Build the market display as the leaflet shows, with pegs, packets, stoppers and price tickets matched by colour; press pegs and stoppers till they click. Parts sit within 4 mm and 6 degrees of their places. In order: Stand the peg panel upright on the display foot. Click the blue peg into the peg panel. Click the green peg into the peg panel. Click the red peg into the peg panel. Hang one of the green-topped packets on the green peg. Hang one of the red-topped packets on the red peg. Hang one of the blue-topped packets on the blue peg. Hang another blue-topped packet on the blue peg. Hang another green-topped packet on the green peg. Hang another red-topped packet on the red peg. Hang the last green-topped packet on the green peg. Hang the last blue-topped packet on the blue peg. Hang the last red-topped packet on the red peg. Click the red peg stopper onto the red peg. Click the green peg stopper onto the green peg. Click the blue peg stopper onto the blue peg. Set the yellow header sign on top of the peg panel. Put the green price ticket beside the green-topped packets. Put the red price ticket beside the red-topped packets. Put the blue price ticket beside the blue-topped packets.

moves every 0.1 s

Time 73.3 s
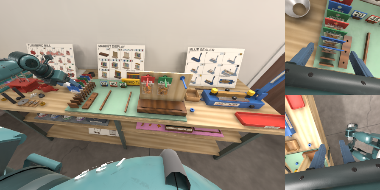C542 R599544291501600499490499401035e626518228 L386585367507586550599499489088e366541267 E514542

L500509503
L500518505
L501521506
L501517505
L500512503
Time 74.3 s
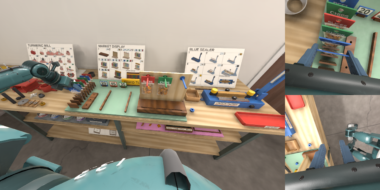C542 R599544291501600499490499401035e626518228 L387595370506587550599499489069e366542270 E514542

hold
hold
L500500500500500500492
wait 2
L515489499
L531479497
L544476495
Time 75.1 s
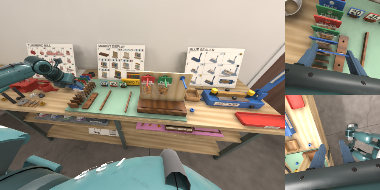C542 R599544291501600499490499401035e626518228 L393591369506587550599499489069e367542271 E514542

L550479493
L554482490
L556484487
L557486482
Re500500499 L558487478e510496523
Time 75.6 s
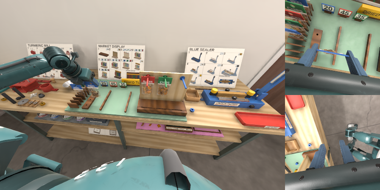C542 R599544291501600499490499401035e626518228 L422581363506586550599500489069e370542280 E514542

L558489476e513494527
L559489475e518494532
L559490474
L559489474
L559489475
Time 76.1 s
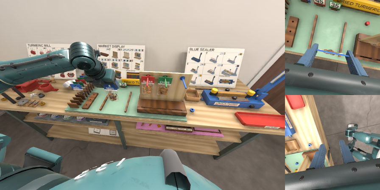C542 R599544291501600499490499401035e626517228 L457574348506586550599500489069e381539299 E514542

L559491476e542488542
L559492478
L559492481
L558494484
L557496487
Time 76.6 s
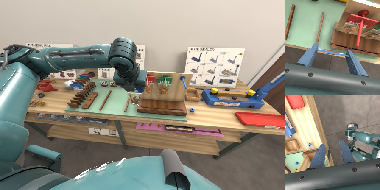C542 R599544291501600499490499401035e626517228 L486570338505587550599500490069e410533320 E514542

L557498490e559492519
L556499492e558493513
L555500494e557493507
L555500496
L556500497
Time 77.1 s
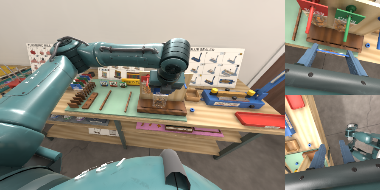C542 R599544291501600499490499401035e626517228 L516570334505587549599500490069e442529326 E514542

L555500497
L552501501
L546500505
L534500507
L522500506
